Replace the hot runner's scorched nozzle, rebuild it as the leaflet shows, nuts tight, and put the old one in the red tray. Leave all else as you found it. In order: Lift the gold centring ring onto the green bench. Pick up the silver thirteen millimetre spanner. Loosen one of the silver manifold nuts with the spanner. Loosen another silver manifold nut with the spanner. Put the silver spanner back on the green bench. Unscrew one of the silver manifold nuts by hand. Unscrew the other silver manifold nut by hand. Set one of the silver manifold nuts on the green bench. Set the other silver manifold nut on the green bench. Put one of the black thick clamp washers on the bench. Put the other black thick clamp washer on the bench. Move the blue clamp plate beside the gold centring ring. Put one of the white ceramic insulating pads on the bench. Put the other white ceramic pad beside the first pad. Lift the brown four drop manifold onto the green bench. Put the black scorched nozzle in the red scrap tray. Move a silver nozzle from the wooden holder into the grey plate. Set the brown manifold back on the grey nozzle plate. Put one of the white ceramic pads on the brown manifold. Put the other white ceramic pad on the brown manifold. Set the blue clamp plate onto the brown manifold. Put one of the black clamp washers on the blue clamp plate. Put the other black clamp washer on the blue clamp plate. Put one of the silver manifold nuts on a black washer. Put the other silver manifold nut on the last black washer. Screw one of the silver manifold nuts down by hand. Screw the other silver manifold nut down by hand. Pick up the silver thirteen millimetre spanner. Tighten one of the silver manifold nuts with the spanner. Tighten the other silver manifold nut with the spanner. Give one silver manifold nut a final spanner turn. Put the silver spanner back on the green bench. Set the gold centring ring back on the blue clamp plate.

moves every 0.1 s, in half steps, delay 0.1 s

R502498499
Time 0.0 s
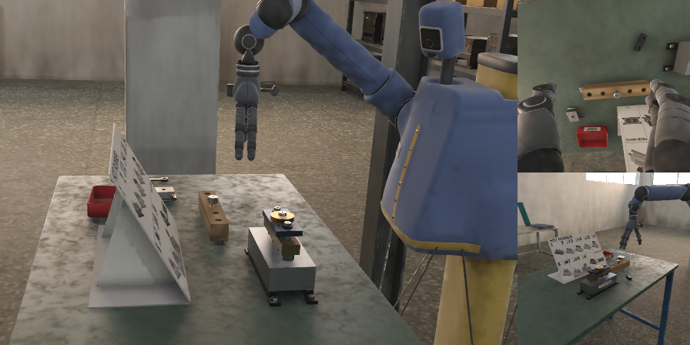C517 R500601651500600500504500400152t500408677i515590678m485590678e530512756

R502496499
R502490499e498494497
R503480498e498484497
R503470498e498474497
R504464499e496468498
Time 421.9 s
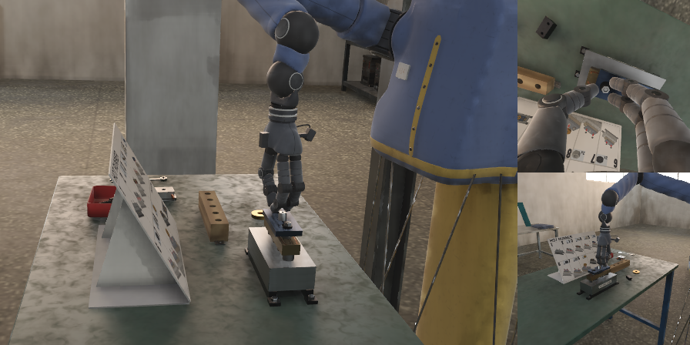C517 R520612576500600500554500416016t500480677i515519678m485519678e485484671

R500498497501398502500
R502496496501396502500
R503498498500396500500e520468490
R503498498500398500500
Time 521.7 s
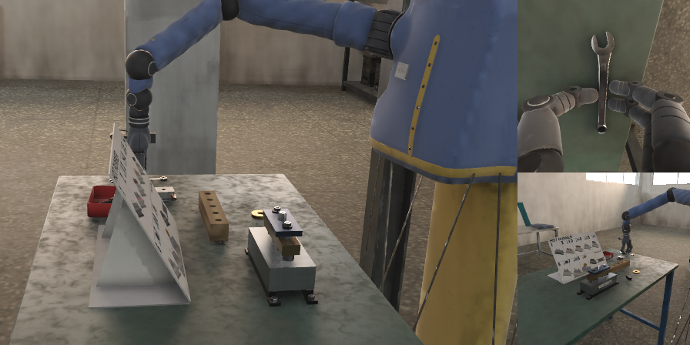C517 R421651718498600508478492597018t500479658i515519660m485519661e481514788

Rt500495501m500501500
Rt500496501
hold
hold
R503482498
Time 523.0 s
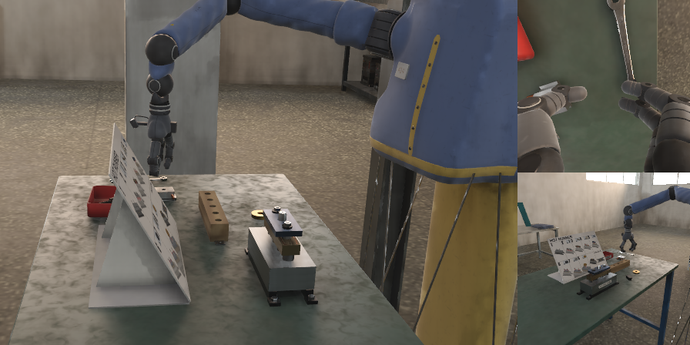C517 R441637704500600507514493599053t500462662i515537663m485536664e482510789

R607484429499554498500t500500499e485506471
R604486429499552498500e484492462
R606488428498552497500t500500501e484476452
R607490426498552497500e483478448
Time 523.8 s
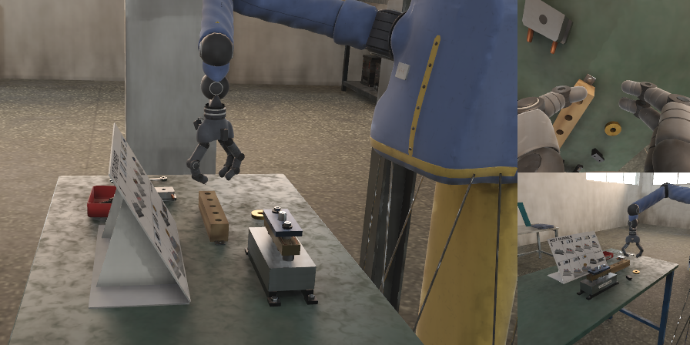C517 R484633675504600504579495561053t500462663i515537664m485537664e475506770

R607512429499550498500e477516420
R602522433499544498500e477526417
R594532439499538498500e478536418
R566536455499522498500
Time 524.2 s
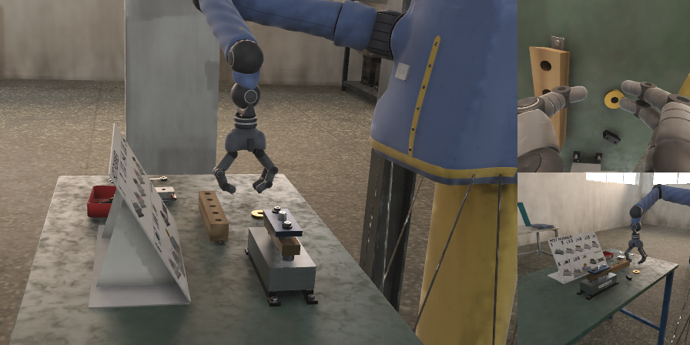C517 R505636660504600502595495530052t500462663i515537664m485537664e469509752

R536536475
R516522491
hold
hold
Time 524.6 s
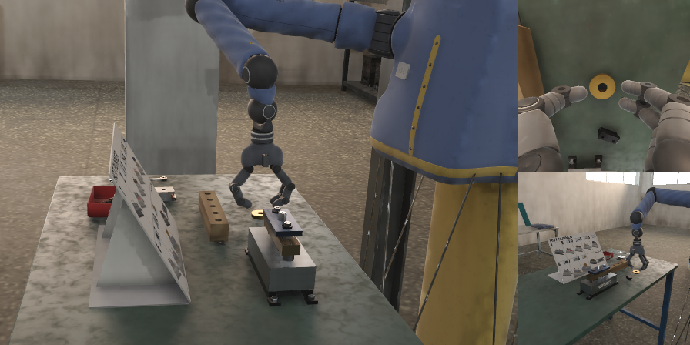C517 R514643654505600502598495520052t500462663i515537664m485537664e467516741

hold
hold
hold
R500498497
hold
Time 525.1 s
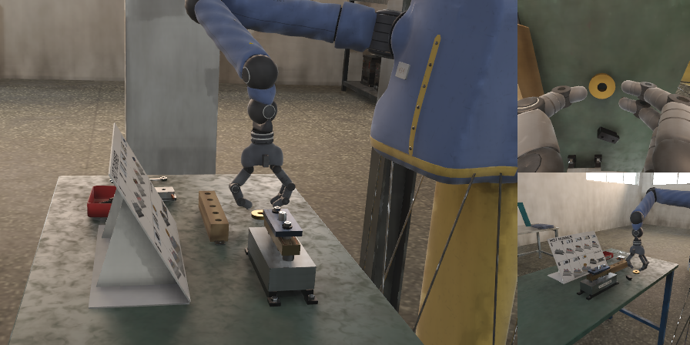C517 R514643654505600501598495520052t500462663i515537664m485537664e467516741

hold
hold
R503514500
R501532502
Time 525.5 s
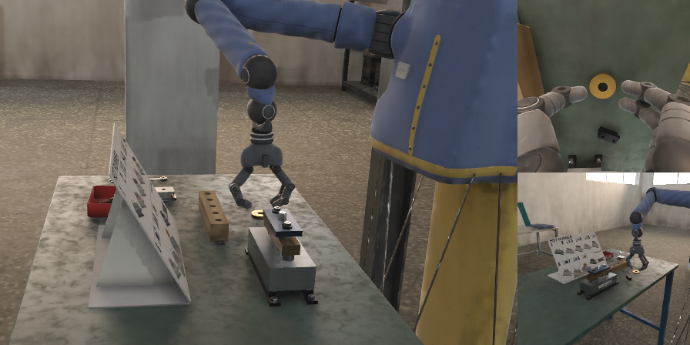C517 R514643653505600501598495520052t500462663i515537664m485537664e467516741

R501534502
R503524500498502501500
R503512500
R504508499500500500500t500502498i500496496m500496496
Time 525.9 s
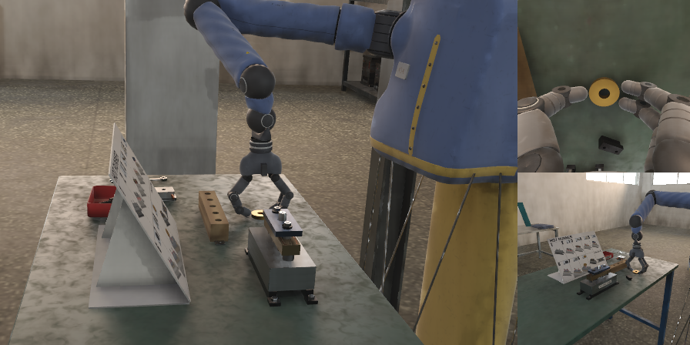C517 R514649654505600501598495520051t500463661i515537664m485537664e466521741

Rt500504497i500495496m500495496
Rt500504498
Ri500497499m500497499
Rt500496503i500495500m500495500
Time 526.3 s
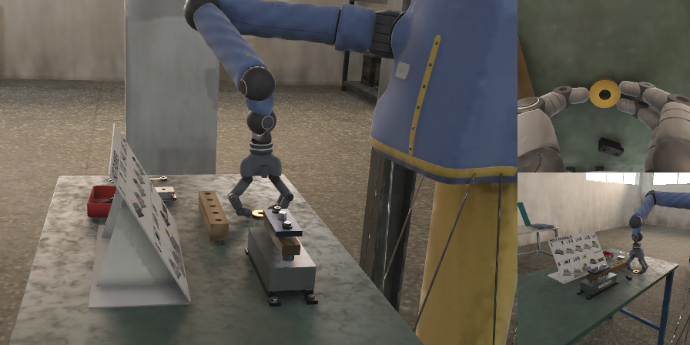C517 R514650654505600501598495520043t500466658i515532660m485532660e466521741

Ri500495500m500495500
Ri500495500m500501500
Rt500502499i500498499m500498499
Rt500509496i500494497m500493497
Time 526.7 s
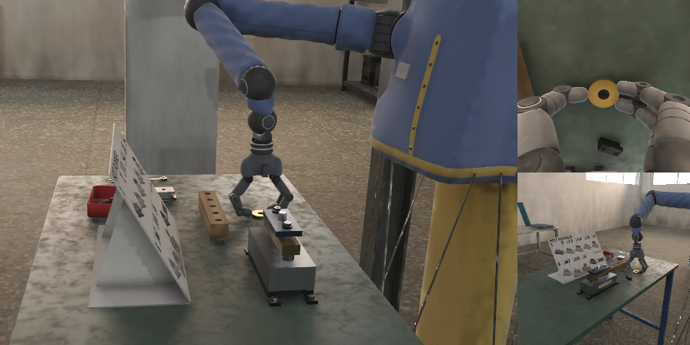C517 R514650654505600501598495520042t500464660i515528660m485530660e466521741

Rt500515494i500490495m500488495
R503498500t500516494i500488495m500488495
Ri500487496m500487496
Rt500513495i500488496m500488496
Rt500511496i500490497m500489497
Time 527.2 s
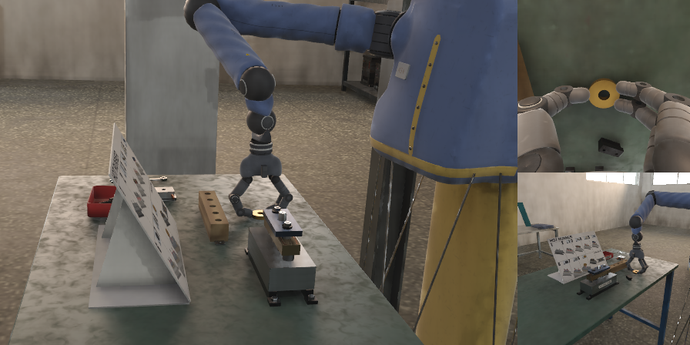C517 R514650654505600501598495520038t500467658i515527660m485528660e466521741

Ri500490496
hold
Rt500512495
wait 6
R503494498
R503488498
R502482499
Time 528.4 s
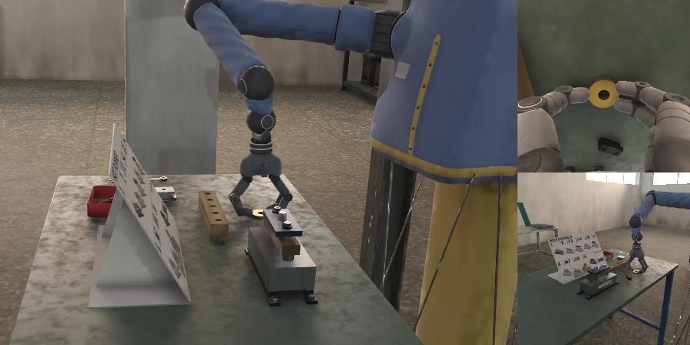C517 R514650654505600501598495520038t500467659i515527660m485528660e466521741

R503478500
R503478500
R502482499e502484506
R502488499
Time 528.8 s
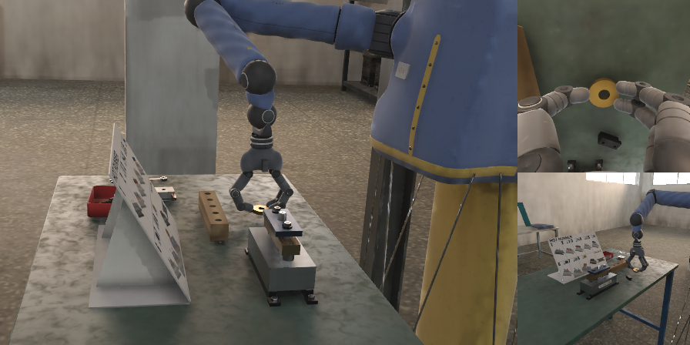C517 R514646654505600501598495520038t500467659i515527660m485528661e467519742

R503494498
hold
hold
R505482484
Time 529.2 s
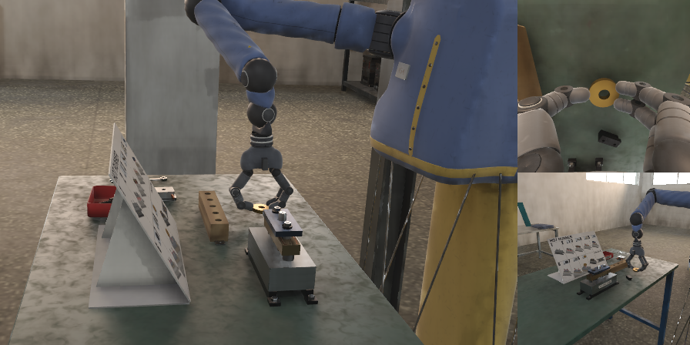C517 R514645654505600501598495520038t500467658i515527660m485528661e467517741

R507466462
R509450428500500500500i500489496m500489495
R514440402500500497500t500513495i500489495m500488494e501464419
R515436384t500515494i500487495m500487494e505460401
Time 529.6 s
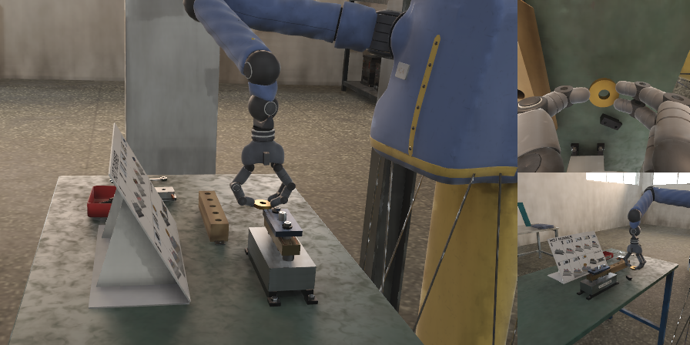C517 R515638644505600501598495520038t500467659i515527660m485528661e466514734

R514436379500500497500t500516493i500486494m500485493e508462404
R517440380e512468403
R516442382499500498500e516470405
R517444380499500498500e519476406
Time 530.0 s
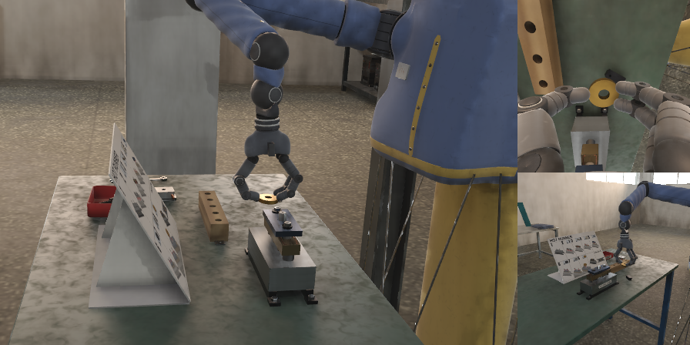C517 R517626618507600501598492520038t500467659i515527660m485528661e468505712

R516444378498500497500e524476406
R516448378e527478407
R516448372498500497500e540454400
R517456374e548444398
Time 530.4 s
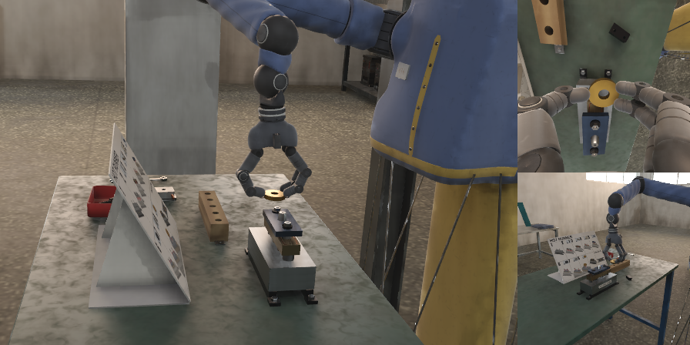C517 R520615593510600501598490520038t500467659i515527660m485528661e473499691

R516462378e549460403
R513480395497500500500e539492415
R508500418e528510434
R505512456
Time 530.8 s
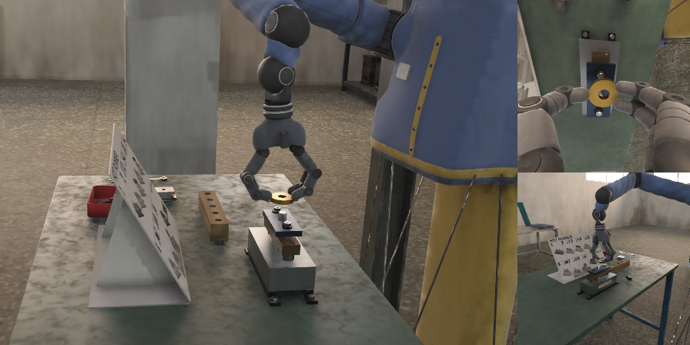C517 R522609568511599501597489520038t500467659i515527660m485528661e483491670

R504516485
hold
hold
R503498500
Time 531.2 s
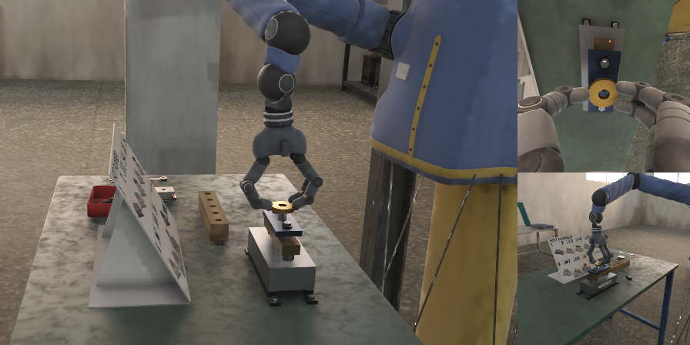C517 R522612565511599500597489520038t500467659i515527660m485528661e485493664

hold
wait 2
R503498500
R504498502
hold
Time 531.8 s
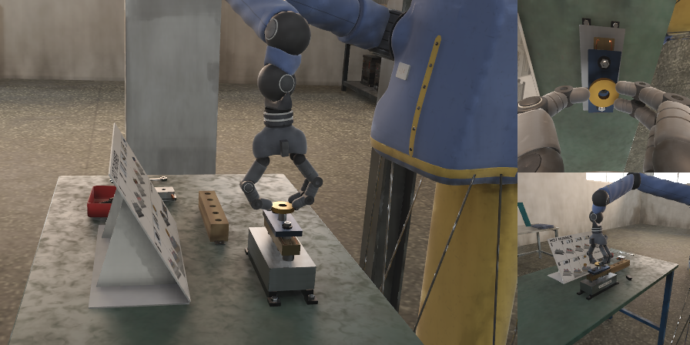C517 R522612565511599500597489520038t500467659i515527660m485528661e484493665

hold
hold
R503500498
R503502498
R503504498
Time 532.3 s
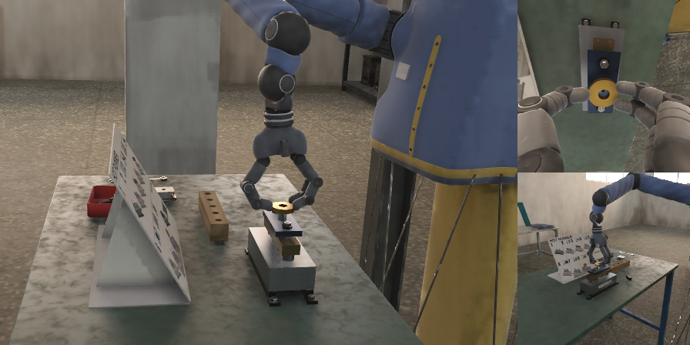C517 R523612565511599500597489520038t500467659i515527660m485528661e484493665

R502504499
R503506500
R503508500
R503516500
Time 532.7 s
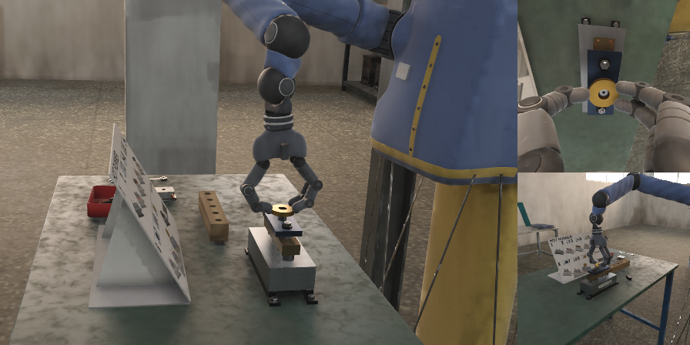C517 R523614565511599500597489520038t500467659i515527660m485528661e484494665

R502522499
R502516499
hold
hold
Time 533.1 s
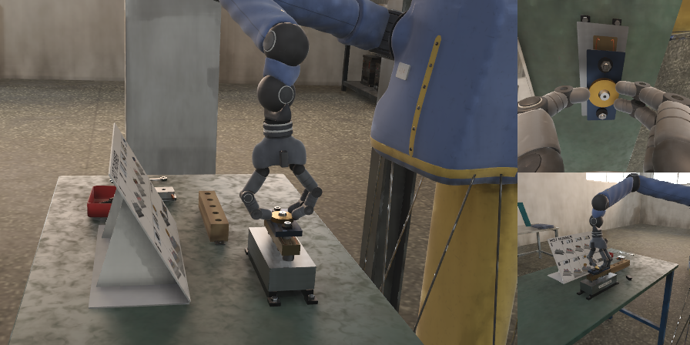C517 R522617565511599500597489520038t500467659i515527660m485528661e484497664

R503500500t500512495i500490496m500488494
Rt500504499i500496499m500496499
Rt500499500i500501500m500501500
Rt500498500i500502500m500502500
Rt500496500i500504500m500504500
Rt500496500i500505500m500505500
Rt500492507i500510505m500510505
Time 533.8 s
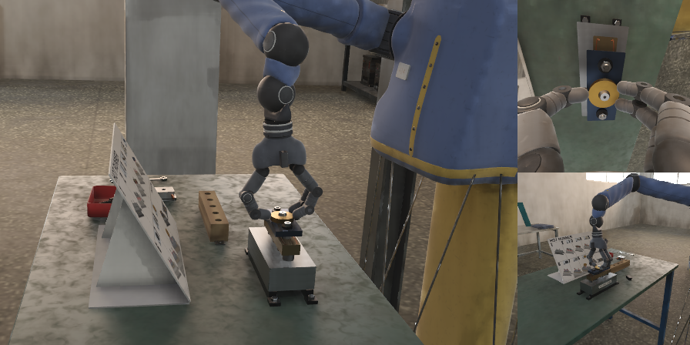C517 R522618565511599500597489520043t500465658i515530661m485530661e484497664

R502498499502500499500t500492508i500508505m500507505
Rt500499503
R504498499t500503499i500501501
R504498499
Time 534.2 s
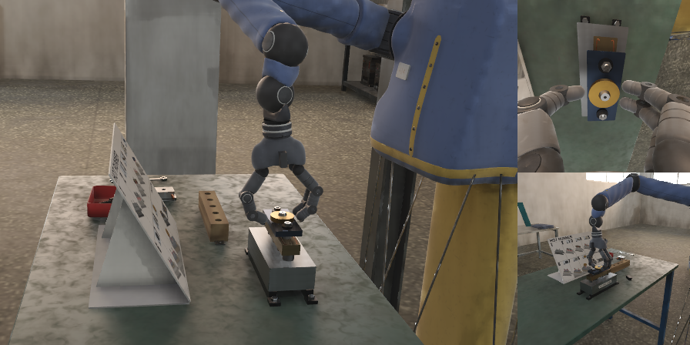C517 R522618565512599500597489520057t500459665i515538665m485538665e484497664

hold
hold
hold
R502484499
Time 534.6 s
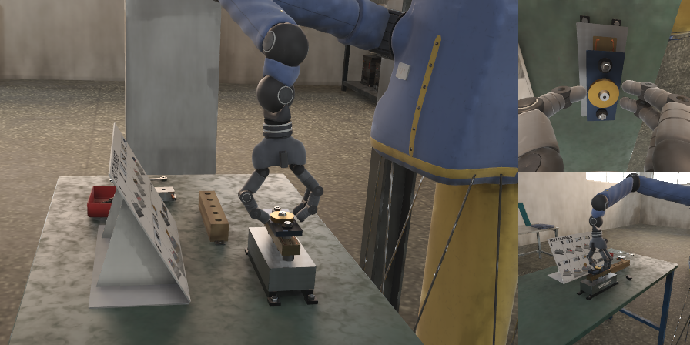C517 R523618565512599500597489520055t500461663i515538665m485538666e484497664

R503470500t500499501
R504456499
R507448500t500498503i500504506m500504506
R516436501500500503500t500488513i500507511m500507511
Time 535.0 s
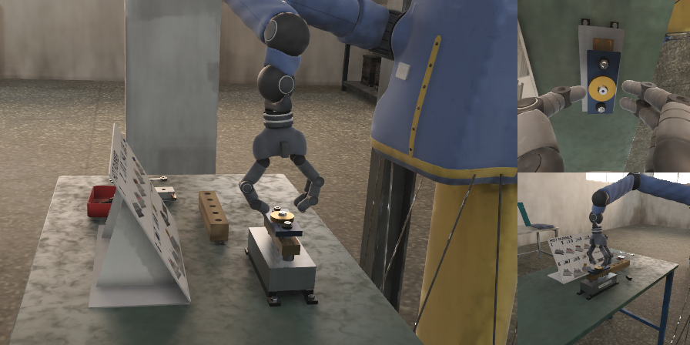C517 R523611565511599500597489520056t500460664i515538666m485539666e484494665

R531426504501500504500t500480512i500518511m500517511e517448502
R556416511500500507500t500475507i500522506m500522506e526436495
R576418515500500510500t500474502i500523502m500523502
R586426518501500512500t500475500i500526500m500526500
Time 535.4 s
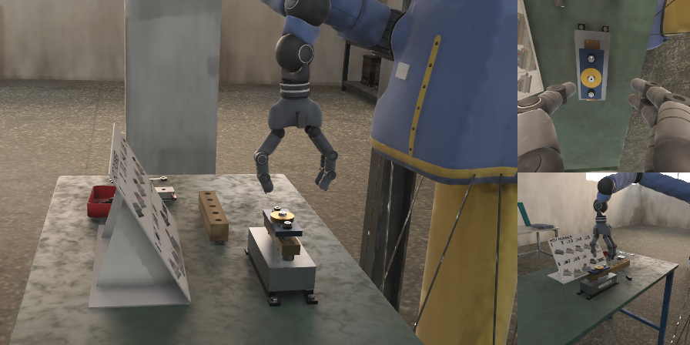C517 R528598566508600500598492520093t500440677i515556678m485556678e487483666

R585434516501500512500t500477500i500527500m500527500
R566452511t500484499e541440484
R543472507502500503500t500493500e540438493
R521486504t500498500e525462496
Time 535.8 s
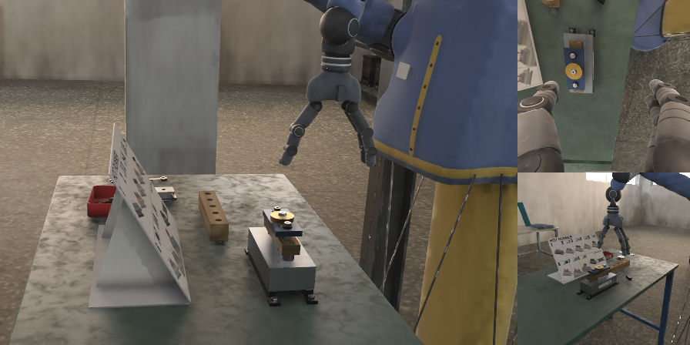C517 R545584570500600500598500519152t500408677i515590678m485590678e495470663

R508494501
hold
hold
hold
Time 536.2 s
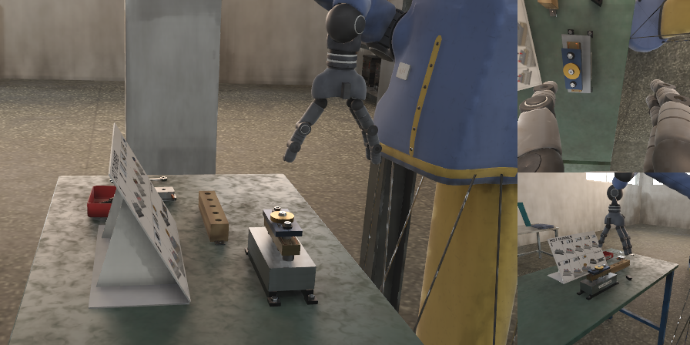C517 R547583570500600500598500519152t500408677i515590678m485590678e499465662

hold
hold
hold
hold
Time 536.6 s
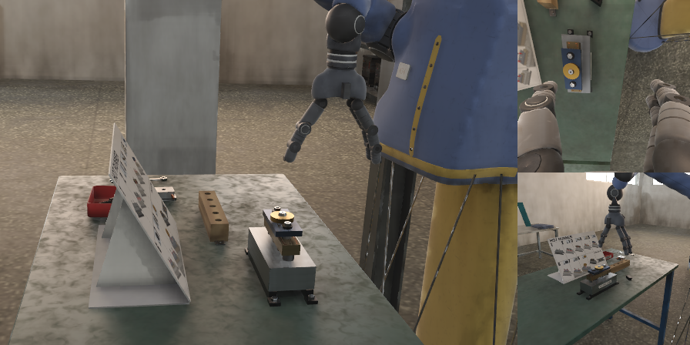C517 R547583570500600500598500519152t500408677i515590678m485590678e499465662

hold
hold
hold
hold
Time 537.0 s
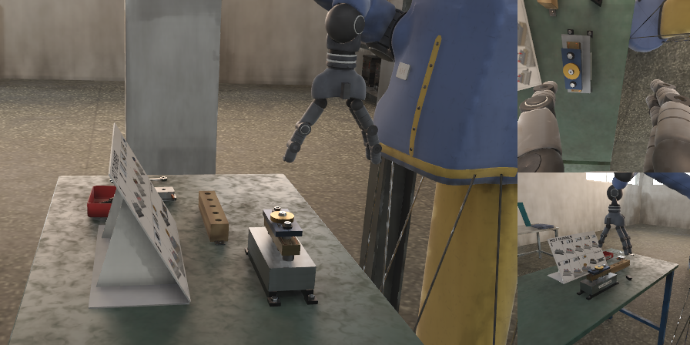C517 R547583570500600500598500519152t500408677i515590678m485590678e499465662

hold
hold
hold
hold
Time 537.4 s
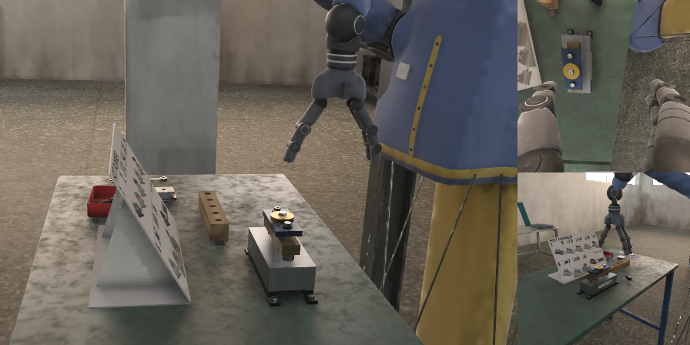C517 R547583570500600500598500519152t500408677i515590678m485590678e499465662

done
